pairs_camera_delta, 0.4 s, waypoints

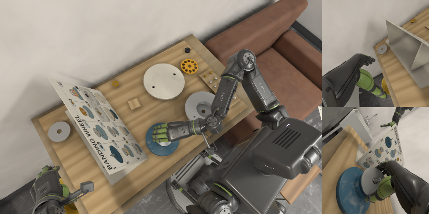R 16 124 840, -53 13 84, -82 17 -55, 88, tips 15 -5 124, 22 99 125, 4 98 125, -12 94 122, -28 94 107. L -310 247 615, -7 40 92, 64 72 -26, 96, tips 15 12 123, 21 -106 124, 4 -106 125, -13 -107 122, -28 -104 102. Base. Camera 904, 8 -40 -91

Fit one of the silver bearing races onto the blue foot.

R: position x=-2 y=-3 z=-4 rotation rx=-5.9 ry=+11.0 rz=-3.9 grip=-15 thumb thumb_x=+0 thumb_y=+29 thumb_z=+1 index index_x=-1 index_y=-16 index_z=+2 middle middle_x=+0 middle_y=-8 middle_z=+0 ring ring_x=+0 ring_y=-3 ring_z=+0 little little_x=+0 little_y=+1 little_z=+0 | L: position x=+0 y=+0 z=+0 | base forward=+0 left=+0 turn_left=+0.0
